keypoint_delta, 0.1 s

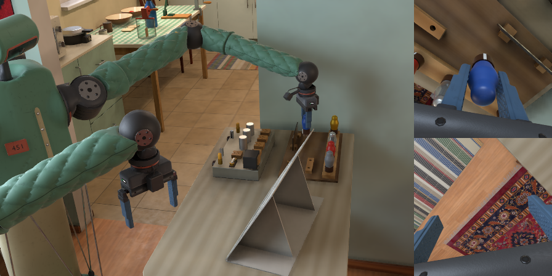R -177 642 943, 0 100 0, 79 0 62, 110. L 333 834 1774, 1 100 1, -17 -1 99, 33. Base. Camera 972, -3 44 90, 100 8 0

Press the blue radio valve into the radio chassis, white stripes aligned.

R501501500500499500500499500 L438497481508500488488499506 B500500500
